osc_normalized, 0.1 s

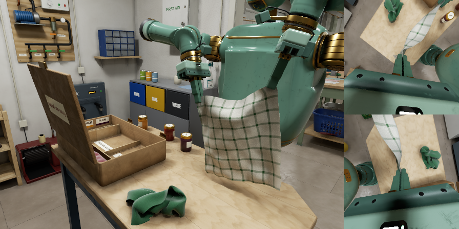R 391 -42 275, 12 41 -90, 99 -4 12, 2. L 381 178 353, 18 -22 -96, -89 -46 -6, 2. Base. Camera 928 405 438, -65 -70 -30, -73 68 1

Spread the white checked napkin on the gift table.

[-0.023, -0.011, 0.015, -0.051, -0.015, -0.011, 0.99, -0.017, -0.001, -0.025, -0.020, -0.027, -0.068, 1.00, 0.000, 0.000, 0.000]
